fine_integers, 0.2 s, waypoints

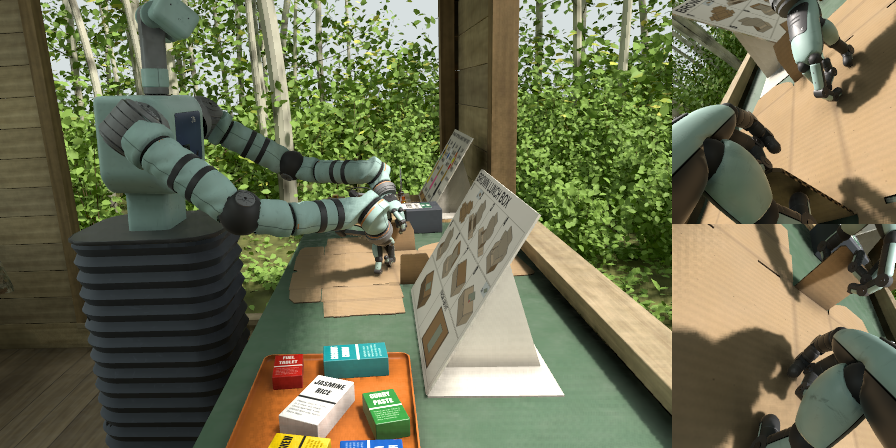R 563 -90 0, 1 1 -100, 40 91 1, 25, tips 13 13 90, 13 65 91, 5 36 62. L 599 56 53, 11 -17 -98, -45 87 -20, 27, tips 13 -12 91, 13 -66 91, 5 -38 63. Base. Camera 556 -1359 434, -8 97 -24, 100 7 -6
56262,-8975,27,6475,30703,105,2487,1326,1342,9021,1328,6535,9083,541,3645,6220,59892,5597,5313,-7235,29685,-2926,2742,1314,-1212,9083,1311,-6610,9146,480,-3819,6348,0,0,0

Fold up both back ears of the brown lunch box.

56177,-9139,-1147,6597,30720,234,2529,1321,1332,9038,1303,6553,9166,547,3616,6277,60078,5810,5313,-7856,29104,-5192,2840,1367,-1214,9036,1306,-6597,9142,483,-3712,7545,13,-5,9
